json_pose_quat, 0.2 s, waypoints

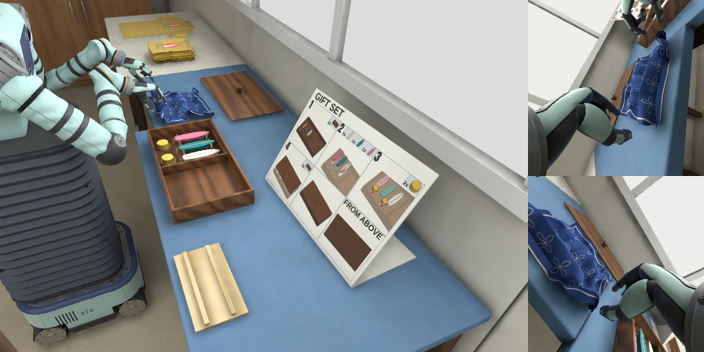R 442 3 72, 36 -12 -93, 93 12 35, 18, tips 13 18 105, 13 61 105, 6 37 63. L 447 245 71, 48 -1 -88, -70 60 -39, 18, tips 13 -18 105, 12 -61 106, 5 -36 63. Base. Camera 295 -1203 677, 33 71 -62, 91 -41 2
{"right": {"position": [0.442, 0.003, 0.072], "rotation": [0.176, 0.659, 0.727, 0.079], "gripper": 0.018, "thumb": [0.013, 0.018, 0.105], "index": [0.013, 0.061, 0.105], "middle": [0.006, 0.037, 0.063]}, "left": {"position": [0.447, 0.245, 0.071], "rotation": [0.220, -0.435, 0.866, -0.113], "gripper": 0.018, "thumb": [0.013, -0.018, 0.105], "index": [0.012, -0.061, 0.106], "middle": [0.005, -0.036, 0.063]}, "base": [0.000, 0.000, 0.000]}

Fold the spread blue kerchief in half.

{"right": {"position": [0.463, 0.003, 0.085], "rotation": [0.113, 0.667, 0.735, 0.048], "gripper": 0.019}, "left": {"position": [0.466, 0.245, 0.083], "rotation": [0.154, -0.458, 0.872, -0.081], "index": [0.013, -0.062, 0.106]}, "base": [0.000, 0.001, 0.001]}
